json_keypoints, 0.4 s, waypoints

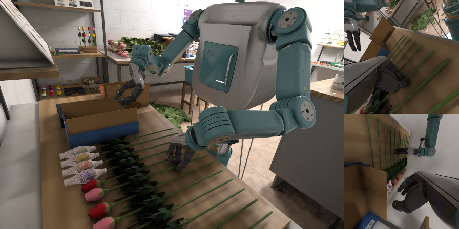R 570 -6 967, 80 6 -60, -12 99 -6, 28, tips 15 25 124, 21 69 125, 4 68 125. L 485 250 827, 14 0 -99, 1 100 0, 0, tips 15 -41 123, 21 -49 124, 4 -52 124. Base. Camera 767 604 1219, -51 -74 -43, -84 54 7
{"right": {"points": [473.9, -12.5, 1039.1, 572.6, -29.6, 968.8, 567.0, 18.0, 965.7], "thumb": [15.3, 25.3, 124.1], "index": [21.4, 68.5, 125.1], "middle": [4.0, 68.0, 125.1]}, "left": {"points": [467.3, 250.0, 945.7, 484.6, 259.8, 826.9, 484.5, 239.8, 827.0], "thumb": [14.9, -41.3, 123.0], "index": [20.9, -49.3, 124.4], "middle": [4.0, -51.9, 124.3]}, "base": [0.0, 0.0, 0.000]}

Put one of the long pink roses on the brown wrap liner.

{"right": {"points": [430.8, -35.9, 1022.2, 532.3, -53.6, 956.2, 527.5, -6.0, 953.3], "thumb": [15.3, 25.4, 124.1], "index": [21.4, 68.3, 125.1], "middle": [3.3, 68.1, 125.1]}, "left": {"points": [450.8, 250.3, 979.8, 485.5, 259.2, 864.8, 485.4, 239.2, 864.9], "thumb": [16.4, -50.4, 119.1], "index": [20.0, -41.5, 121.5], "middle": [4.3, -49.9, 122.4]}}
